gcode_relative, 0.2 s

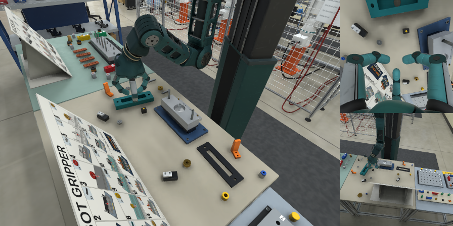R 334 112 132, -2 3 -100, -92 39 3, 31, tips 0 -24 137, 20 12 136, -21 12 136. Base. Camera 297 659 551, -13 -72 -68, -99 14 4

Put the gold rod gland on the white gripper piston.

G91 G1 X47.1 Y-10.9 Z0.0 A-0.4 B-0.2 C-1.5 S31.3
